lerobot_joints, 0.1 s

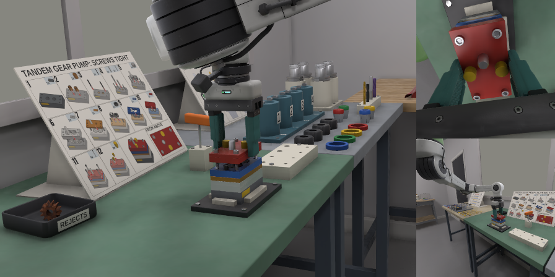R joints -22 73 96 109 -73 -90 25, 655 -232 939, 0 0 -100, 92 -39 0, 58. Torso joints 482. Base. Camera 612 724 1169, 10 -97 -21, -99 -8 -6
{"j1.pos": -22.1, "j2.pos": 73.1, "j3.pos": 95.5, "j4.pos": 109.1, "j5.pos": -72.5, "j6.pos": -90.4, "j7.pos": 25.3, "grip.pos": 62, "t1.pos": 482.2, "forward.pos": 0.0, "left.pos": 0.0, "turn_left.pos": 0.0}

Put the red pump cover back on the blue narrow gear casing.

{"j1.pos": -22.2, "j2.pos": 72.2, "j3.pos": 96.5, "j4.pos": 108.5, "j5.pos": -71.3, "j6.pos": -89.6, "j7.pos": 25.7, "grip.pos": 51, "t1.pos": 482.4, "forward.pos": -0.2, "left.pos": 0.0, "turn_left.pos": 0.0}
